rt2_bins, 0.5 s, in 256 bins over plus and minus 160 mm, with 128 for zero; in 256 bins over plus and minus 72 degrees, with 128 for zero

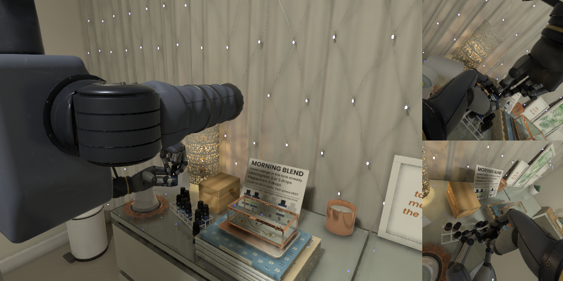R 446 38 204, -1 0 -100, 53 -85 0, 13, tips 15 31 124, 23 60 125, 6 59 125, -10 42 56, -22 42 51. L 444 47 176, 44 -90 -5, -90 -43 -7, 24, tips 15 -25 125, 20 -65 125, 5 -64 125, -13 -63 123, -28 -62 110. Base. Camera -145 -527 545, 78 55 -28, 57 -82 -1

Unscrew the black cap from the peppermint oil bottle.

0 128 128 128 128 128 128 254 128 128 128 128 128 128 128 128 128 128 128 128 128 128 128 128 128 128 128 128 128 166 128 129 128 129 125 128 127 124 128 129 123 127 129 121 128 128 128 128
